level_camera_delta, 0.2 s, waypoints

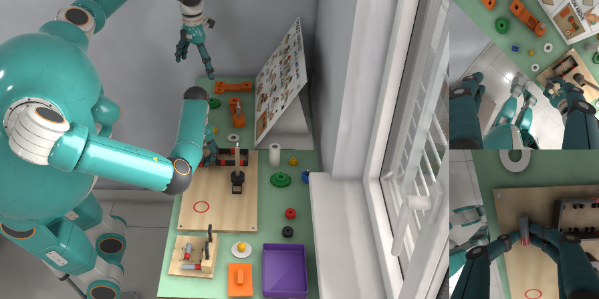R -102 1087 1234, 0 100 0, 100 0 -4, 16, tips 0 -16 143, 12 16 145, -12 18 145. L -112 853 1412, 0 100 0, 65 0 -76, 126, tips 0 75 145, 12 -74 147, -12 -74 147. Base. Camera 1114, -2 65 76, 100 3 0

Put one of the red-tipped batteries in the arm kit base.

R500500500500500500512t500494503i500506502m500504502 L500500500i500500500m500500500 B500500500
